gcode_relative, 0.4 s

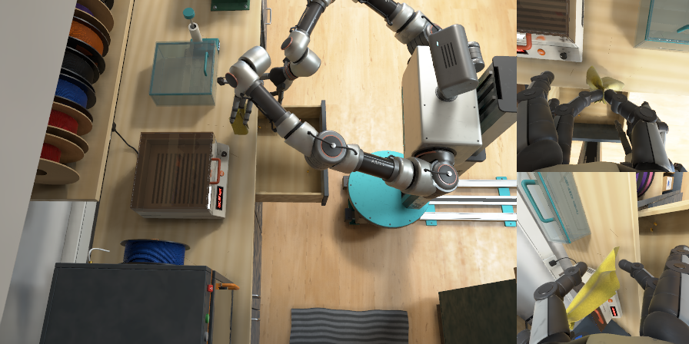R 652 -94 1019, 70 4 -71, -71 12 -70, 47, tips 0 -33 145, 23 99 133, 0 32 147, -23 99 133. L 712 12 1110, 30 2 -95, 7 -100 0, 0, tips 0 10 143, 23 -77 145, 0 -7 144, -23 -77 145. Base. Camera 502 708 2313, 9 -34 -94, -99 -9 -7

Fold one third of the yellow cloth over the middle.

T1 G91 G1 X-0.1 Y1.2 Z0.0 A0.0 B0.0 C0.0 S47.9
T2 G91 G1 X0.1 Y0.2 Z3.6
